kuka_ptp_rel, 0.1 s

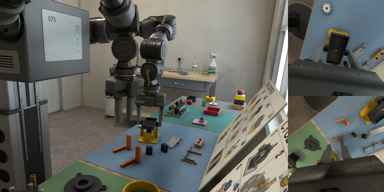R joints 108 14 -113 121 -65 6 -137, 422 -109 149, 0 0 -100, 46 89 0, 30. L joints 97 11 -115 109 -66 -1 102, 450 91 70, 0 0 -100, 99 10 0, 75. Torso joints 740. Base. Camera 654 -676 361, -28 93 -23, 95 30 4

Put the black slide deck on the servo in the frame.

L: PTP_REL {A1 -0.12, A2 -0.05, A3 -0.04, A4 -0.06, A5 0.03, A6 -0.11, A7 -0.01}
L: GRIP(66.0)
